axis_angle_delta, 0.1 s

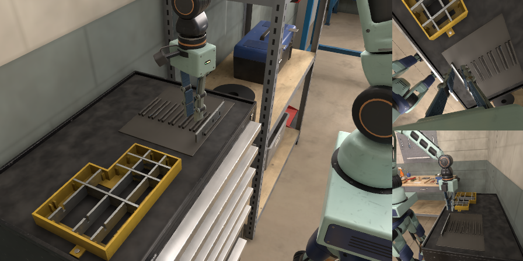R 450 -72 91, 0 0 -100, 93 -37 0, 22. Base. Camera 143 624 604, 32 -73 -61, -92 -39 -1

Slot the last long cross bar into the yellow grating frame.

position: -1.1 -3.3 -0.9; rotation: 0.01 0.00 1.00 8.7
